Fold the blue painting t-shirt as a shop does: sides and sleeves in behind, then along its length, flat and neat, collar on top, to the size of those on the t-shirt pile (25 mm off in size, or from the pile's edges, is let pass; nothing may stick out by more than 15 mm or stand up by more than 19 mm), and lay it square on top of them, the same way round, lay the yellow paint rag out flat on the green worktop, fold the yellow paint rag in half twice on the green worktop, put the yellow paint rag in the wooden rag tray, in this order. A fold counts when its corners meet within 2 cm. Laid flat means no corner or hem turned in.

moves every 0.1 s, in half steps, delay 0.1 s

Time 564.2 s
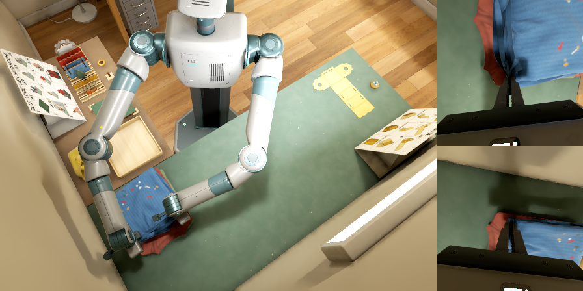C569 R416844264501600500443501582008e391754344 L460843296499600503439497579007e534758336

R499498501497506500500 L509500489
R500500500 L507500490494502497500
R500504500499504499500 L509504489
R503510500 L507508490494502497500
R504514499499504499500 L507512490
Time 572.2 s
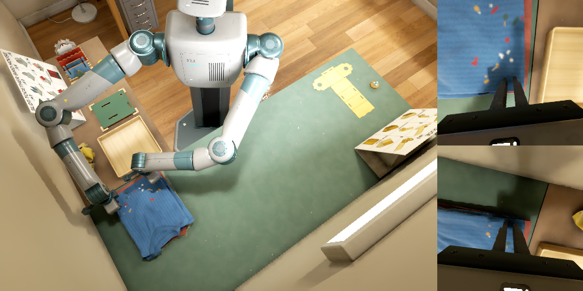C569 R386851307500600500440500580016e348752377 L425851338500600500432500573017e508763345

R501502513 L507502507
R500502514
R500502514 L508504509
R500502514
R501502516 L507504507
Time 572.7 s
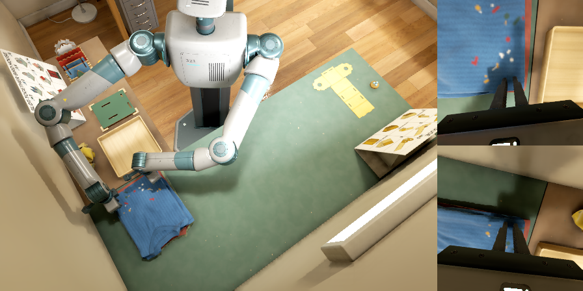C569 R385851308500600499440500580016e347751378 L425851339499600500432500573017e509763345

L505502506
L505502506
hold
hold
R500502508 L505502506
R500502511 L507502507
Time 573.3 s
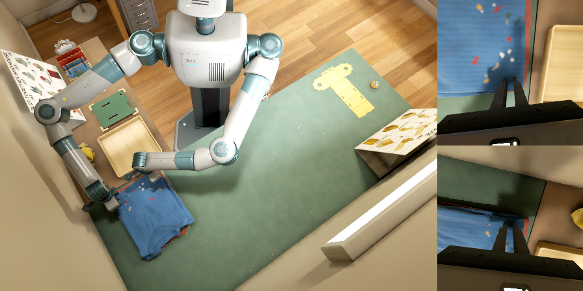C569 R385851310500600499440500580016e346751379 L426851339499600500432500573017e509763345

R500502514 L507502510
R498502515 L508502512
R498502515 L508502512
R498502515 L507502510
R497502514 L507502510
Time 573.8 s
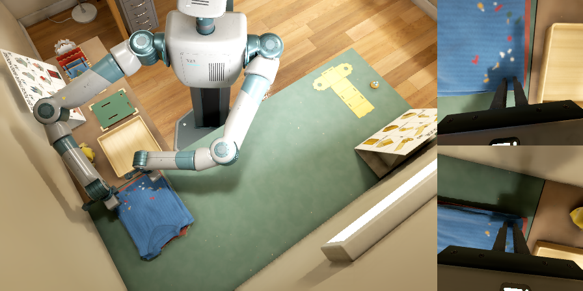C569 R385851311500600499440500580016e345751380 L426851340499600500432500573017e510763344

R497502514 L507502510
hold
hold
hold
hold
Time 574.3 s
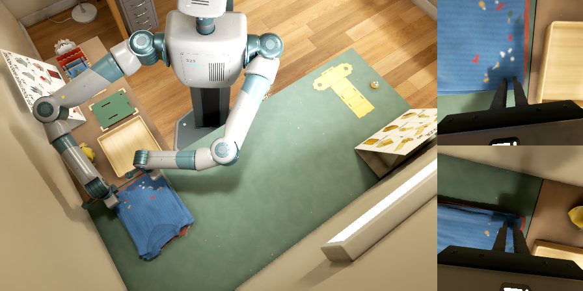C569 R384851312500600499440500580016e344751381 L427851341499600500432500573017e510763344

R501500507 L504498504
R501496507 L504494504
R500488506e502490496 L504484504
R501478504 L506472503
R503466503 L504458502
R504456502 L506450497
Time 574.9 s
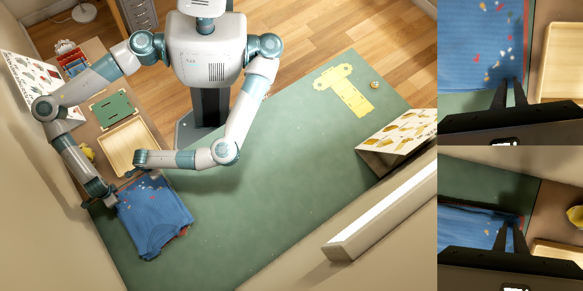C569 R384848313500600500440500580016e344749381 L427847341500600500432500573017e510761343

R506448497 L513444485500490500500
R507444493 L522442468500480500504
R513446488 L534450452500468500500
R518450484 L543458441500460500500
R521452478 L550464434500454500500
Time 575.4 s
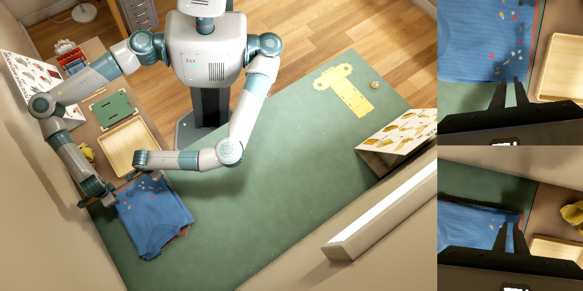C569 R386837311500600500440500580016e344745381 L432836334500600500421500561021e516754340

R522454474 L555468430500452500500
R525456471 L553468428500452500500
R528456468 L552470430500452500500
R527456467e527482464 L552474430500454500500
R529458467 L553480428499452499500
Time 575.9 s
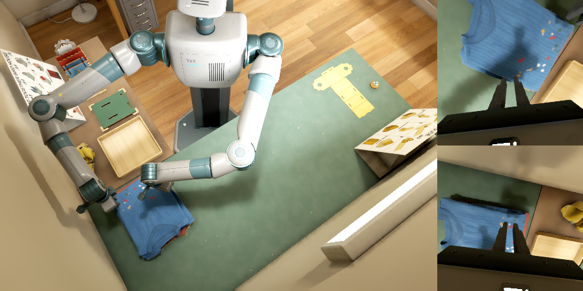C569 R391828304500600500440500580016e348742375 L442830318500600500404500530021e525751336

R528458468 L553488428499452499500
R528462471 L553496428500452500500
R524464473 L551504428500452500500
R524470473 L551508428500454500500
R521472475 L549510430499456499500
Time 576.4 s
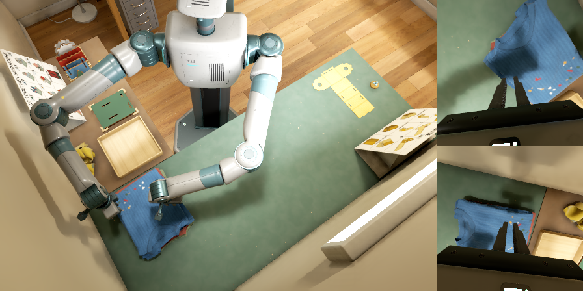C569 R396821297500600500440500580016e352739369 L453830302500600501400500494021e531750335

R521476478 L548508434497458500500
R520478481 L542506442497464500500
R519480485 L537502449499468501500
R515482489 L531502460499474501500
R510486493 L525502468500480500500
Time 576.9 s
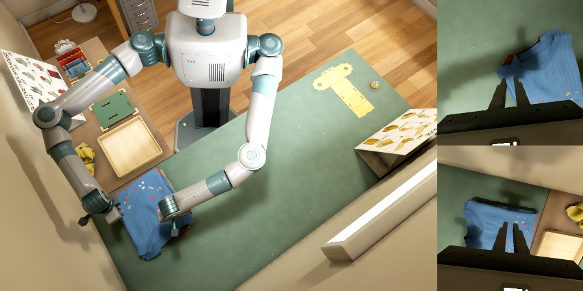C569 R400816293500600500440500580016e356737365 L462831289500600500405500468021e533751335

R507490496 L519502479499486499500
L512498486499490499500
hold
hold
R504496502 L503498503
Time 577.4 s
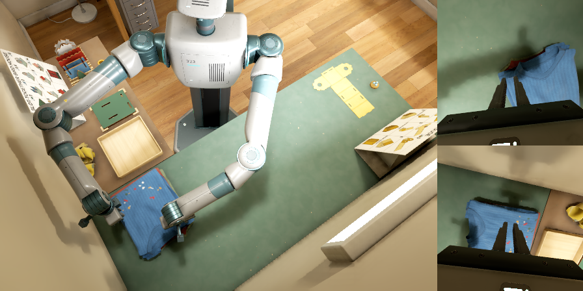C569 R400816292500600500440500580016e357737365 L464832286501600500408501461021e533751335

hold
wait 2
L504508513500492500504
L503518521500484500509
L505526528499480501500
L505528531499478501505
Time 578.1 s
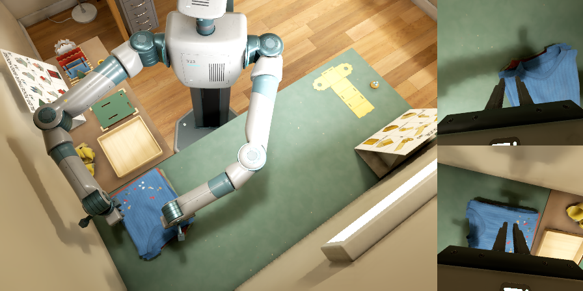C569 R401815292500600500440500580016e357737364 L464834288501600500410501456030e535753335

L506528533501476501500
L505530531501478501500
R500498503 L503532524500484500500
L499534517
L500536511
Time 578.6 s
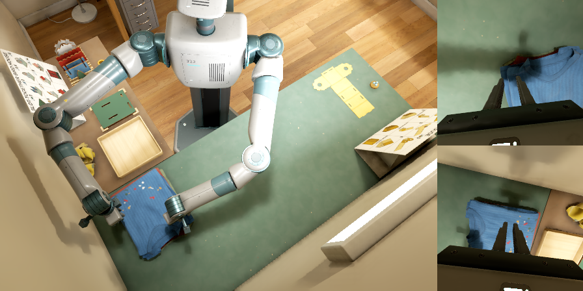C569 R401815292500600500440500580016e357737365 L465841293500600500418500443035e537757335

L498536507
L500532506
L501524504
L503518503
L501514501
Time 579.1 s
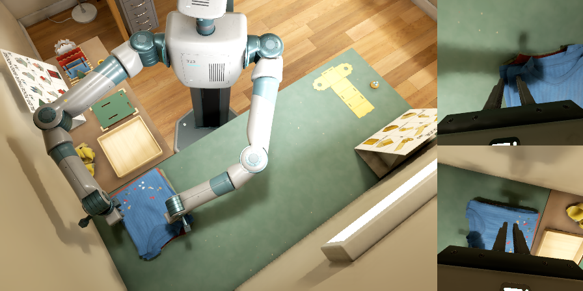C569 R400815292500600500440500580016e357737365 L464848294500600500418500443035e536761336

L501508501
L501502501500500500494
L500498500
L499498501500500500494
L497498500
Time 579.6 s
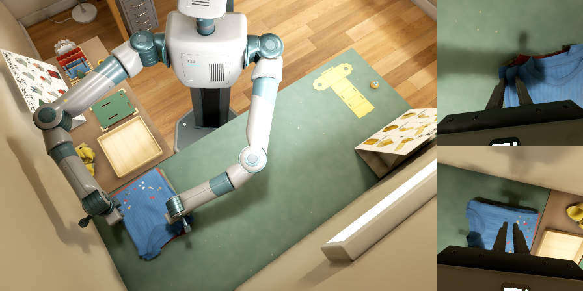C569 R400815292500600500440500580016e357737365 L464850294500600500418500443022e535762336

L497498500500500500494
L496498498
L496498498500500500495
L496498498
L497498500499500501496
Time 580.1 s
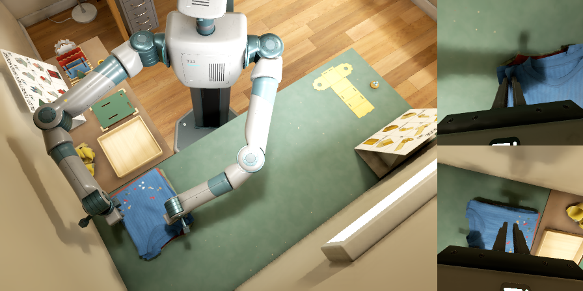C569 R400815292500600500440500580016e357737365 L462850293501600500418501443012e533762337

L499498499
L499498499500500500495
L499498499500500500500
L497498500
hold
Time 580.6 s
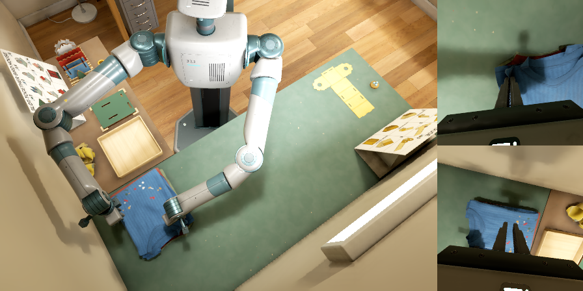C569 R400815292500600500440500580016e357737365 L462849293500600500418500443004e532762337

L499498501
hold
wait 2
L503494503
L504490504
L506486503
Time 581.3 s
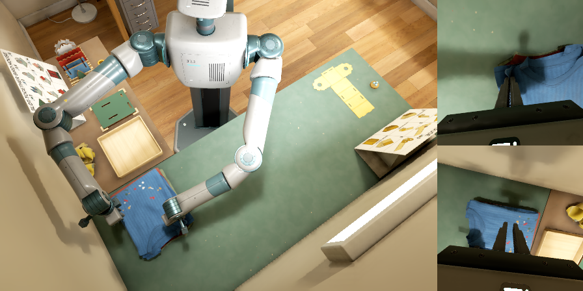C569 R400815292500600500440500580016e357737365 L461849293500600500418500443004e532762337

L507486504
L510488505
L512492508
L514496509
L514498509
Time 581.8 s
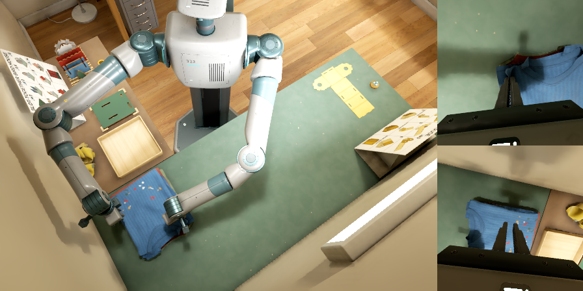C569 R400815292500600500440500580016e357737365 L463847293500600500418500443004e535761336

L514498509
L514498509
hold
hold
hold
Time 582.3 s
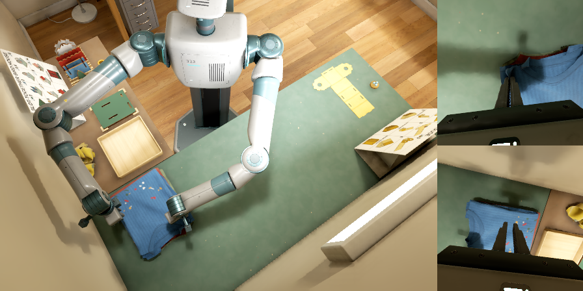C569 R400815292500600500440500580016e357737365 L465847294500600500418500443004e537761336

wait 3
L503502503
L503508503500500500515
L504508504500500500505
L507504504500500500507
L508500506
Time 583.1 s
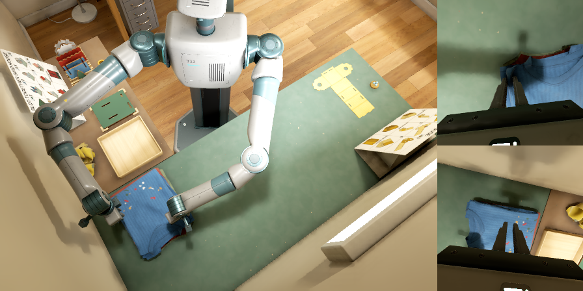C569 R400815292500600500440500580016e357737365 L465849295500600500418500443014e537761336

L508500506500500500506
L510500507
L510498507
L514498509
L519498512
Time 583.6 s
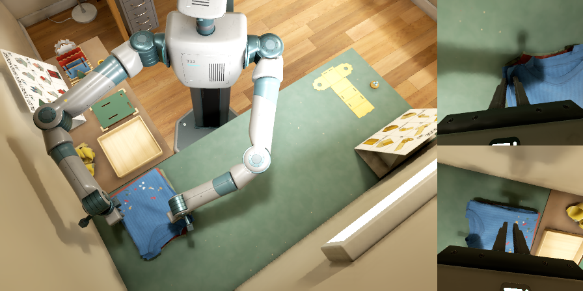C569 R400815292500600500440500580016e357737365 L467849296500600500418500443020e540761336

L522498515
L522498515
L521498516
L519494515
L514476509
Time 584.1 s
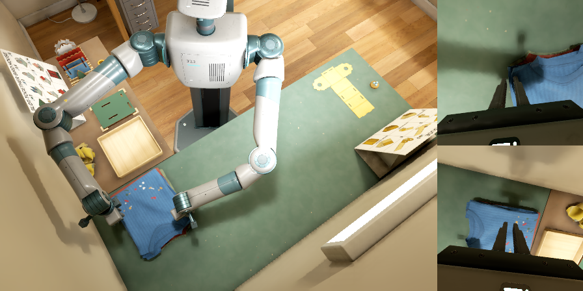C569 R400815292500600500440500580016e357737365 L471849298500600500418500442020e545761335

L508456503
L506442497
L503442494500500500497
L495458483
L487480471500500500495
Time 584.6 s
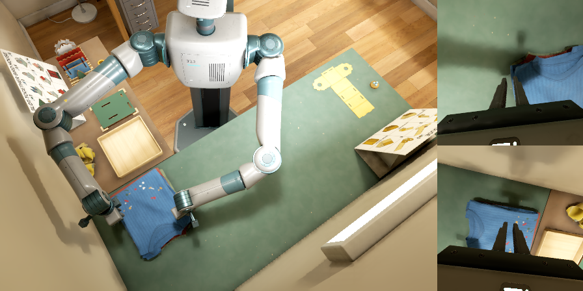C569 R400815292500600500440500580016e357737365 L472839297500600500418500443017e547755334

L480494464
L479498460500500500497
L479498460
L480502461
L488520473
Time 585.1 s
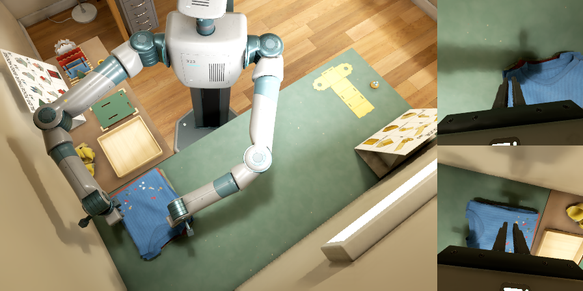C569 R400816292500600500440500580016e357737365 L467839288501600501418501443010e537755335

L496542487
L501558499
L501558501
L501538501
L501512504
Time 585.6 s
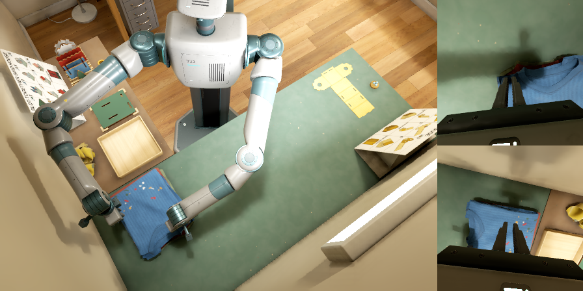C569 R400815292500600500440500580016e357737365 L466849286501600500418501443010e532762337

L503470503
L501438501
L490438490
L477458478
L467476468
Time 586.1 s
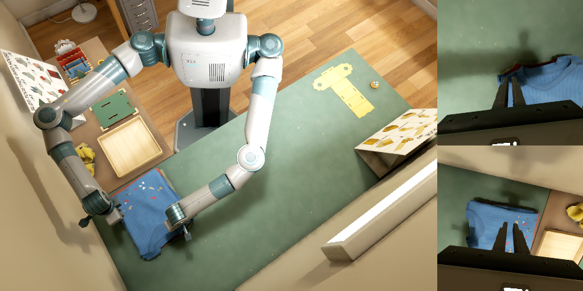C569 R401815292500600500440500580016e357737365 L464841285500600500418500443010e531757336

R501498501 L463486466
L475508476
L490534490
L504554499
L506558503
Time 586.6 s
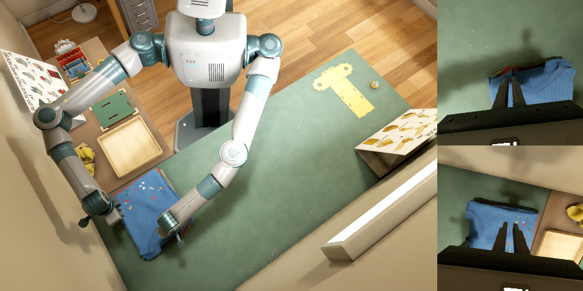C569 R400815292500600500440500580016e357737364 L459845280500600501418501443010e517759340

L506542503
L501514504
L501468504
L503430506499502501505
L504418516499506501500
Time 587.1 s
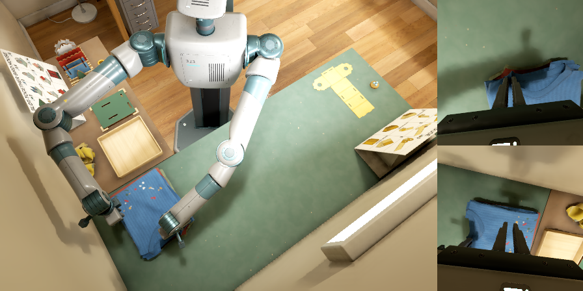C569 R400815292500600500440500580016e357737365 L459846279500600500418500443012e517759340

L503426530500514500500
L504440543500518500500
L504444548501520501500
L505444550501520501500
L505444550503520500505
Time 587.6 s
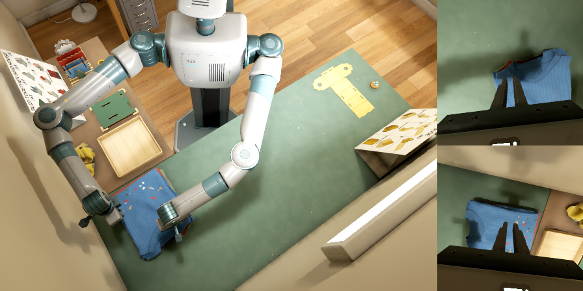C569 R400815292500600500440500580016e357737365 L459832287500600499412499453015e530751335

L504446548501520499500e526480492
L503450544501520499500
L502466531
hold
hold
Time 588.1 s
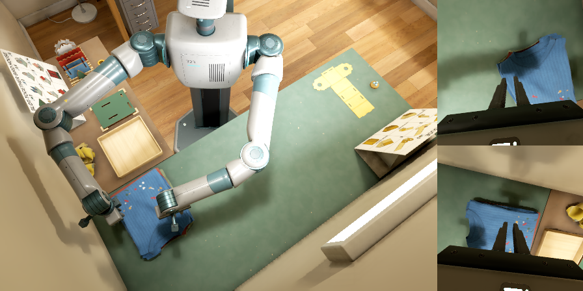C569 R400815292500600500440500580016e357737365 L460823294500600499407500464020e535747334

L503496503
hold
hold
R497526500500500500512e507510493 L498510518500494500506
R492556497500500500524 L492522532500488500500
R487580495 L487534542500484500500
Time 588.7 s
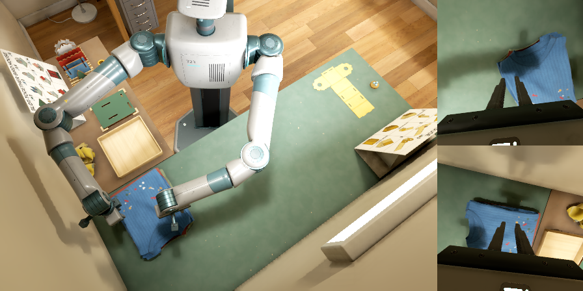C569 R400819291500600500440500580040e357738364 L459825297501600500408501461026e535748334

R487580495 L486534541500482500500
R490564498 L487534542500482500500
R493546501 L489534543501482501505
R494534505 L488532546500482503500
R494530505 L489530543499482501503
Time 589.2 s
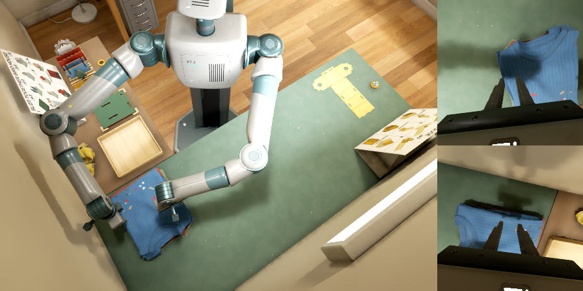C569 R397833291500600500440500580040e358745364 L456832305500600500414500449031e535753335

R496532507e507514496 L487532545500482500500
R496534504 L486534543500482500500
R499542501 L489538532
R500552503 L494542522
R501558501 L498544513500498500500
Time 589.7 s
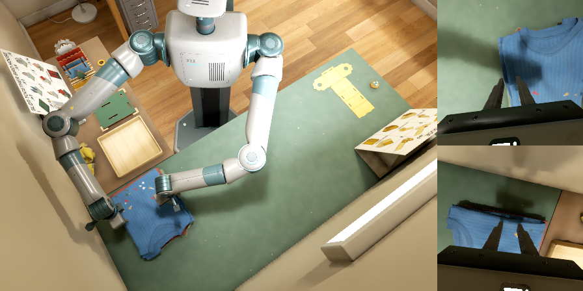C569 R396842291500600500440500580040e359749364 L453841313500600500420500440034e534758336

R504554502 L498542507
R504538502 L500536506
R504512502 L501526504
R503468500 L503518503
R507434493e500468492 L504514502
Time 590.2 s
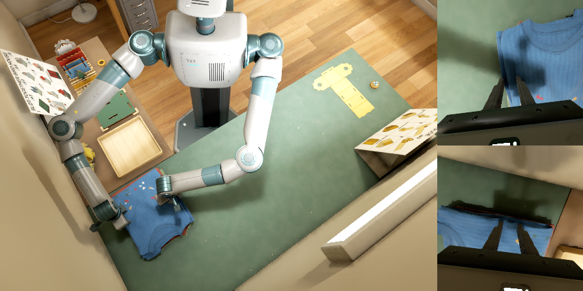C569 R396849291500600500440500580040e360753363 L452848314500600500420500440034e532762337

R528436463 L504510502
R552458430 L503504500500500500494
R571478403 L500498500
R576488399 L499500499500500500495
R555512433 L499500499
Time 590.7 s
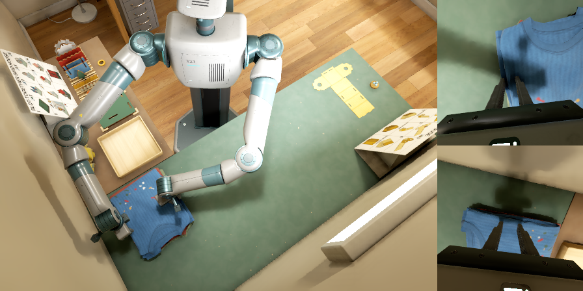C569 R406840276500600501440499580040e374750352 L452850313500600500420500440023e532764337

R528534468 L497498500500500500494
R507552496e533532488 L497496500
R501554504 L494496500500500500494
R501540504 L496498498
R503514503 L499500499500500500497
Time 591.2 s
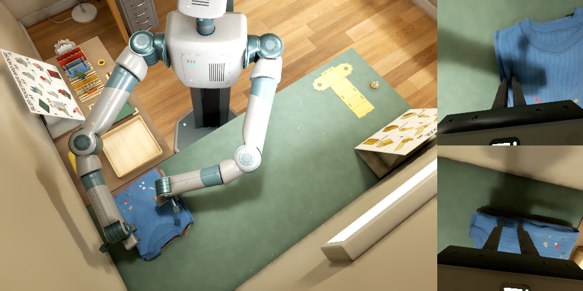C569 R410849272500600500440500580040e382756349 L451850313501600500420501440011e530763338

R503472503 L499500499
R503438497499500499490 L497498500499500501495
R513438482494500497500 L497498500
R528458463492500494489 L497498500
R543480449490500493500 L499498499
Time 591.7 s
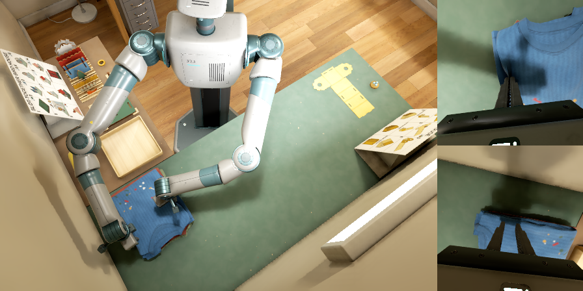C569 R412841268502600497440504580019e381752348 L450850312500600500420500440003e530763338

R547488442489500491491
R549492444486500491500e553506475 L503494500
R544494448486500491500 L504490504
R532512464 L504486504
R518534484 L505486506
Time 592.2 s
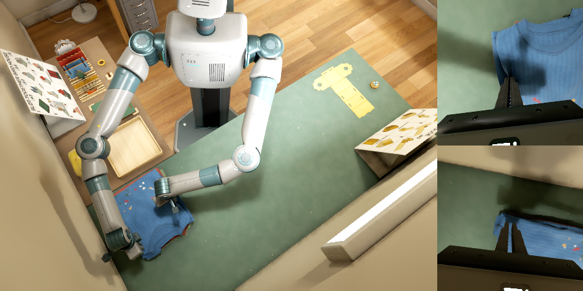C569 R421840257508599490440513579009e391754344 L450849312500600500420500440003e530763338

R507552499 L508490506
R503554503 L511494509
R501538504 L514498509
R501512504499500501497 L514498509
R503470503 L511502506
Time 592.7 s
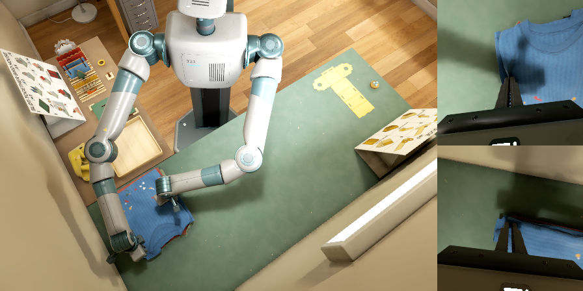C569 R421850257508599489440513579004e394759344 L452848313500600500420500440003e532762337

R501434504500500500506 L507506504500500500515
R492418512501500501500 L505506506500500500505
R482424525506500503500e474454502 L505502506500500500505
R476432530507500504500 L507500507
R473434533508500506500 L508498506500500500506
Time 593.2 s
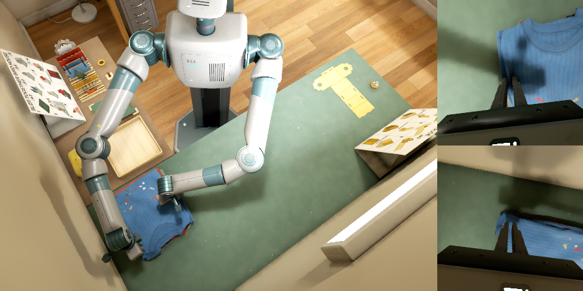C569 R419836259507599491440511579010e387751345 L453849314500600500420500440014e533763337

R473434533508500506500 L508498506
R473434536508500506505 L510498507
R472436540508500506500 L512498510
R469440546508500506500 L517498512
R469440548508500506497 L518498513
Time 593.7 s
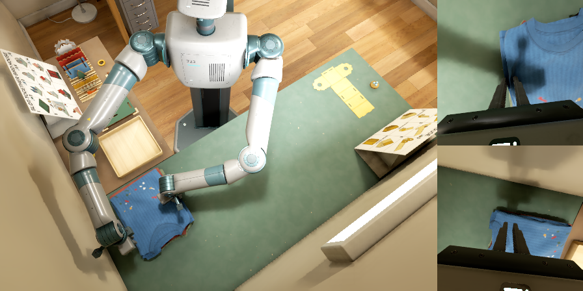C569 R412823267502600496440504580015e379742348 L455849315500600500420500440020e536763337

R471444549507500504500 L519498512
R480458535506500503500 L519498512
L518494511
L512478508
R503496503 L507458504
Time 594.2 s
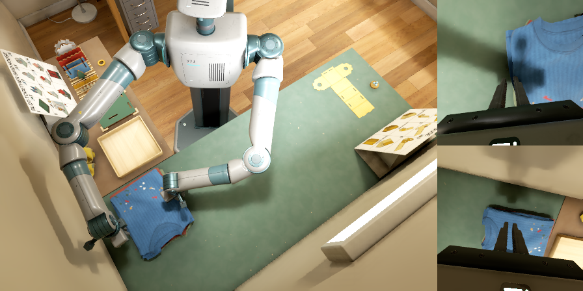C569 R408816273500600500440500580012e374738351 L459847317500600500420500440020e540762336

L503442503
L501440504
L501458504
L503476503
hold
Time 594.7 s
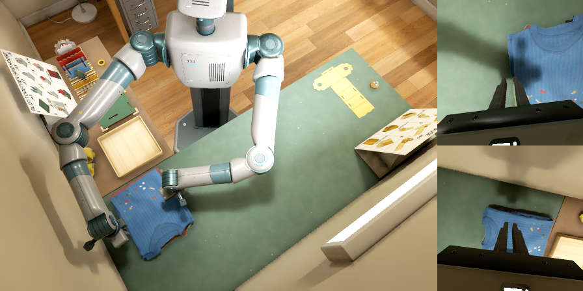C569 R408815273500600500440500580012e374738351 L459838317500600500420500440020e541757335

hold
hold
hold
L482500489500500500503
L461500476500500500505
L446500466
